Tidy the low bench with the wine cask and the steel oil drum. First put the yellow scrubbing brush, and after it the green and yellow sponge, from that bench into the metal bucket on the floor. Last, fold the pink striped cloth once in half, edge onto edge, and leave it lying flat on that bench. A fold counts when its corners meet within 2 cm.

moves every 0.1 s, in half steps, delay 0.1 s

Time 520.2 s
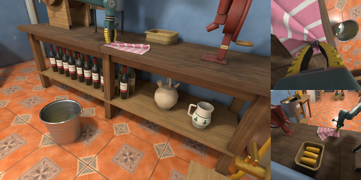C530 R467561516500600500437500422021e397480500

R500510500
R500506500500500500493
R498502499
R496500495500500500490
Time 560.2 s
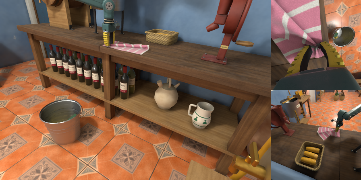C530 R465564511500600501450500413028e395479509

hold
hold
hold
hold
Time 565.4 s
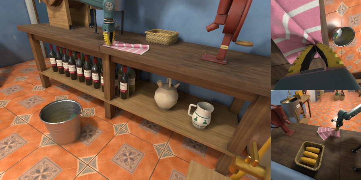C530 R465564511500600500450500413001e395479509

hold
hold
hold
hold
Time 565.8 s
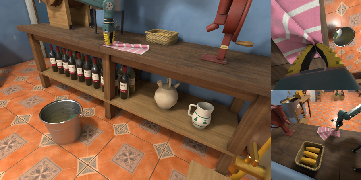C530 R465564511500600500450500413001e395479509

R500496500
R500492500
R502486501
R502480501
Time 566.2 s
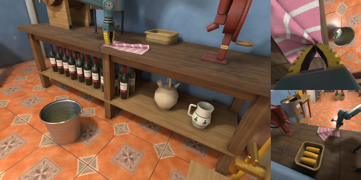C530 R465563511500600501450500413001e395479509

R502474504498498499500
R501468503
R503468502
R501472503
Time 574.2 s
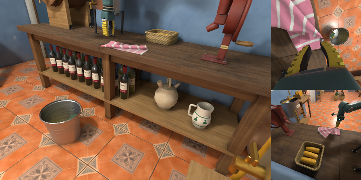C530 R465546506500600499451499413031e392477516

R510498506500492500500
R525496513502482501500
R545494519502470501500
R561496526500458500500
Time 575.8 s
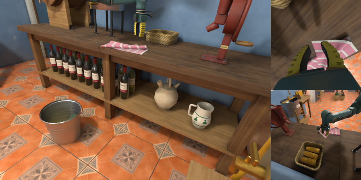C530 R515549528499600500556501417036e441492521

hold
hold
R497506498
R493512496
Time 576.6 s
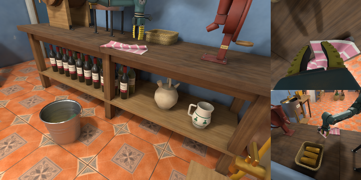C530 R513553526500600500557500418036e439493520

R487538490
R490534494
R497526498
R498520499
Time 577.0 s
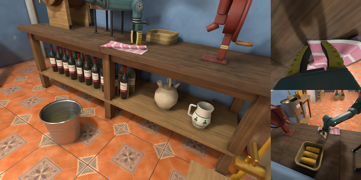C530 R510562524500600500558500418036e436493519

R500514500
R500508500
hold
R498506499500500500490
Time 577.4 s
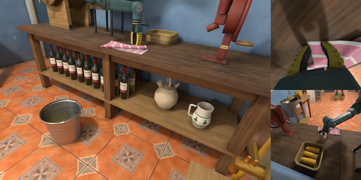C530 R510564524501600500558500418035e436493519

R501506494
R505506489499500502490
R506506487499500502490
R506506487500500500490
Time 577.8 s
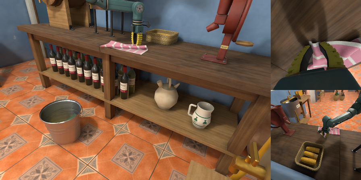C530 R511565522501600500558500418021e437493519

R504504490500500500490
R503504492
R500502496499500502497
hold
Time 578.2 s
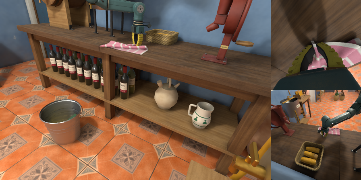C530 R512565521501600500558500418009e438494520

hold
hold
hold
hold
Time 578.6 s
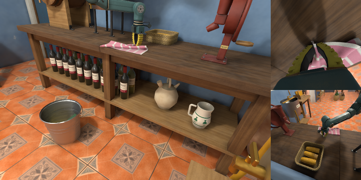C530 R512565520500600500558500418006e438494520

hold
R500502500
hold
hold
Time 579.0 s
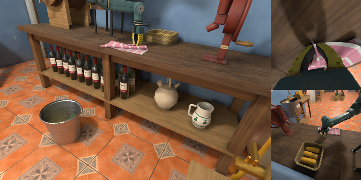C530 R512565520500600500558500418005e438493520

hold
hold
hold
hold
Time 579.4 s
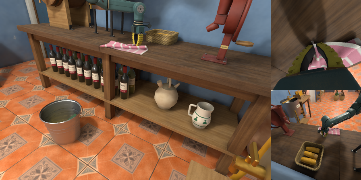C530 R512565520500600500558500418005e439493520

hold
hold
hold
hold
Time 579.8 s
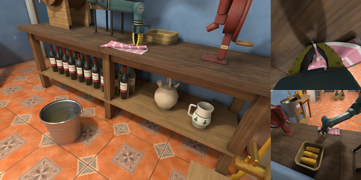C530 R512565520500600500558500418005e439493520

hold
hold
hold
hold
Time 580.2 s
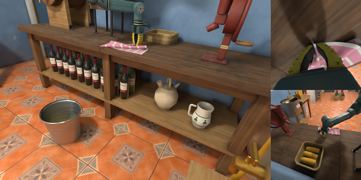C530 R512565520500600500558500418005e439493520

hold
hold
hold
hold
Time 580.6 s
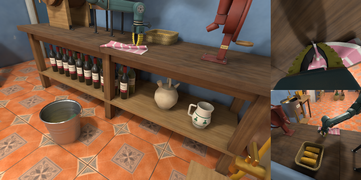C530 R512565520500600500558500418005e439493520

hold
hold
hold
hold
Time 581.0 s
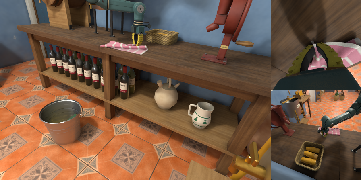C530 R512565520500600500558500418005e439493520

hold
hold
hold
hold
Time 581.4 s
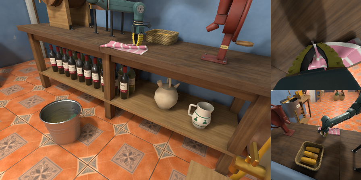C530 R512565520500600500558500418005e439493520

hold
hold
hold
hold
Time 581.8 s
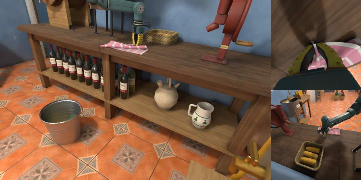C530 R512565520500600500558500418005e439493520

hold
hold
hold
hold
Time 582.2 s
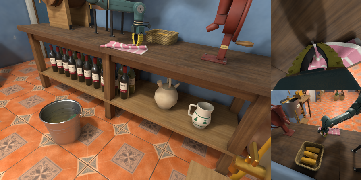C530 R512565520500600500558500418005e439493520

hold
hold
hold
hold
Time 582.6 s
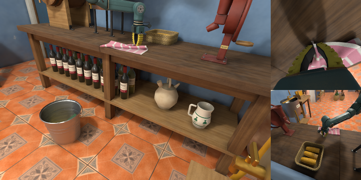C530 R512565520500600500558500418005e439493520

hold
hold
hold
hold
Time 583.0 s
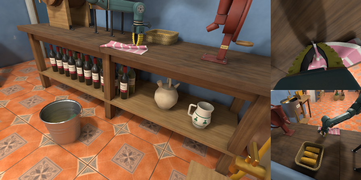C530 R512565520500600500558500418005e439493520

hold
hold
hold
hold
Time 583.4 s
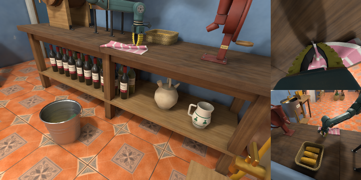C530 R512565520500600500558500418005e439493520

hold
R500502500500500500518
R500504500
hold
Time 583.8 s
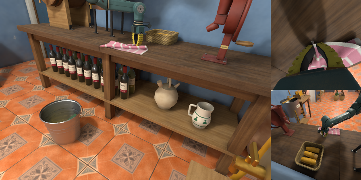C530 R512565520500600500558500418010e439493520

R497504501500500500491
R497506501500500500490
R497506501500500500490
R497506501502500501492
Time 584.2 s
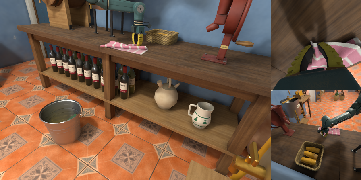C530 R513565520501600499558499418016e438493520

R497506501502500501492
R497504501500500500495
hold
hold
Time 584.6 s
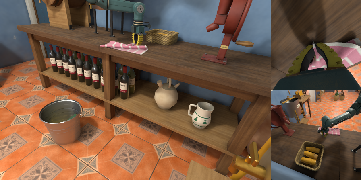C530 R513565520501600500558499418002e438494520

hold
hold
hold
hold
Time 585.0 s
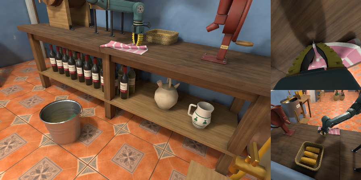C530 R513565520501600500558499418002e438494520

hold
hold
hold
hold
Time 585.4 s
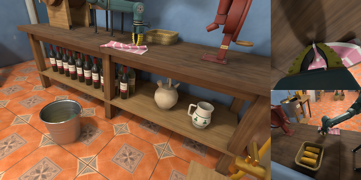C530 R513565520501600500558499418002e438494520

hold
hold
hold
hold
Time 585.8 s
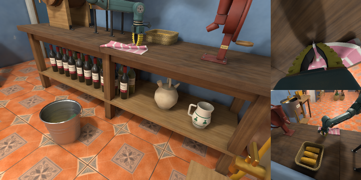C530 R513565520501600500558499418002e438494520

hold
hold
hold
hold
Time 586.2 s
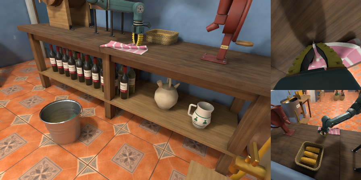C530 R513565520501600500558499418002e438494520

hold
hold
hold
hold
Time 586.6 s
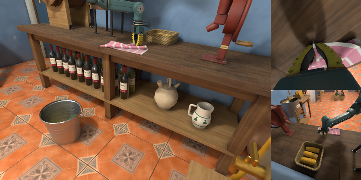C530 R513565520501600500558499418002e438494520

hold
hold
hold
hold
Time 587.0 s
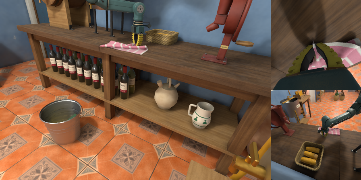C530 R513565520501600500558499418002e438494520

hold
hold
hold
hold
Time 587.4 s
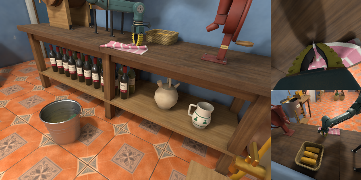C530 R513565520501600500558499418002e438494520

hold
hold
hold
hold
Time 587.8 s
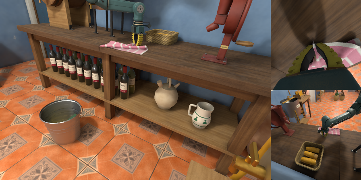C530 R513565520501600500558499418002e438494520

hold
hold
hold
hold
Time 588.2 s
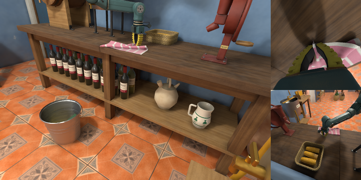C530 R513565520501600500558499418002e438494520

hold
hold
hold
hold
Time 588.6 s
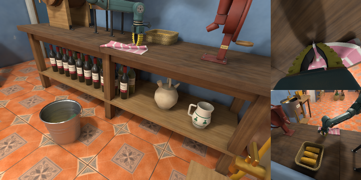C530 R513565520501600500558499418002e438494520

hold
hold
hold
hold
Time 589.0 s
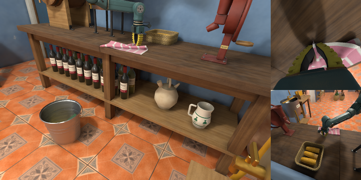C530 R513565520501600500558499418002e438494520

R498500499
R498496499
R499490497501500503500
R500482496501502503500
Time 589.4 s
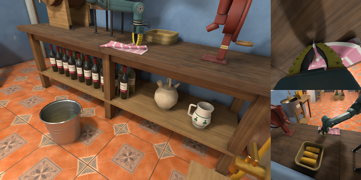C530 R512565520500600500558500418002e438494520

R502476489503504502500
R499472483505508503500
R500470477505512503500
R503468473507516504500
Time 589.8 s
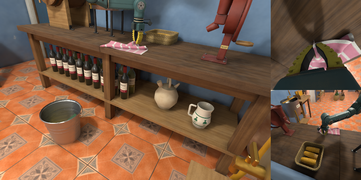C530 R512559517499600503554503416002e438493520

R500472474507516507500
R501474475506514506500
R502480482505510503500
R500488488503506502500
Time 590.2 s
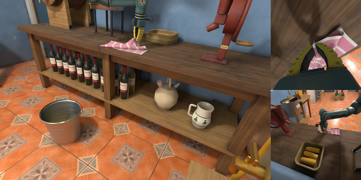C530 R512553512496600508545509411002e440492520

hold
hold
R500500500
hold
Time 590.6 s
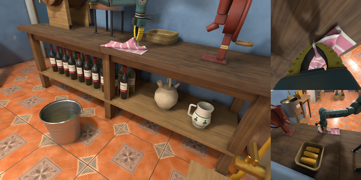C530 R512552511495599509543510410002e441492520

hold
hold
hold
hold
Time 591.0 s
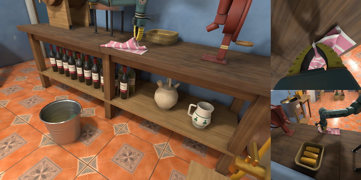C530 R512552511495599509543510410002e441492520

hold
hold
hold
hold
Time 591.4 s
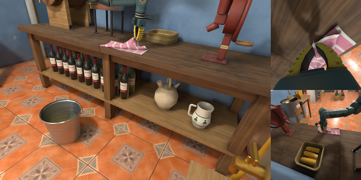C530 R512552511495599509543510410002e441492520

hold
hold
R501492491502508501500
R501482479506516501500
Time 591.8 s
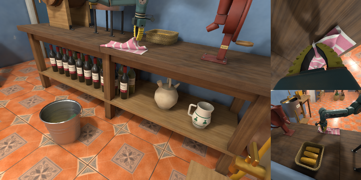C530 R512552511495599509543510410002e441492520

R502474466511526502500
R499472457516534505500
R499474452518538504500
R500480451520540503500
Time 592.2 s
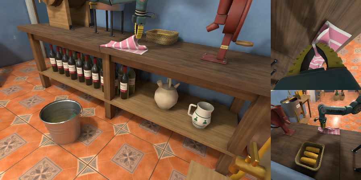C530 R512546503496598520522520405002e444492519

R497492451520540503500
R497502451521540501500
R498510454520542498500
R497518456520542498500
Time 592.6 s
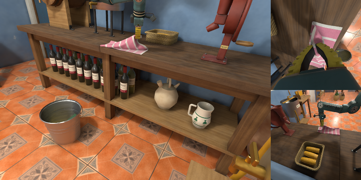C530 R512545492504594535493535407002e447491516

R496524457519540496500
R497528456520538494500
R494532456520534494500
R496534457517530492500
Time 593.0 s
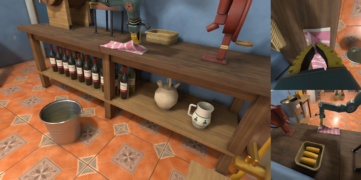C530 R511551483519587546468550419002e449491512

R496528465513524494500
R497520475509516496500
R500510486
hold
